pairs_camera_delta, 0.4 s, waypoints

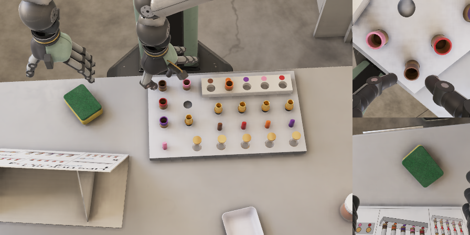R -281 -112 1391, 2 46 89, 100 -3 0, 126, tips 0 -75 145, 23 74 147, 0 74 147, -23 74 147. L -39 -102 1507, 6 43 90, -74 63 -25, 33, tips 0 26 145, 23 -101 131, 0 -25 146, -23 -99 132. Base. Camera 2255, -2 -46 -89

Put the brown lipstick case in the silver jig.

R: position x=+1 y=-1 z=+0 rotation rx=+0.0 ry=+0.0 rz=+0.0 | L: position x=-1 y=+1 z=+2 rotation rx=-0.1 ry=-0.1 rz=+0.1 grip=-1 thumb thumb_x=+0 thumb_y=+1 thumb_z=+0 index index_x=+0 index_y=-3 index_z=-3 middle middle_x=+0 middle_y=+1 middle_z=+0 ring ring_x=+0 ring_y=-2 ring_z=-3 | base forward=+0 left=+0 turn_left=+0.0
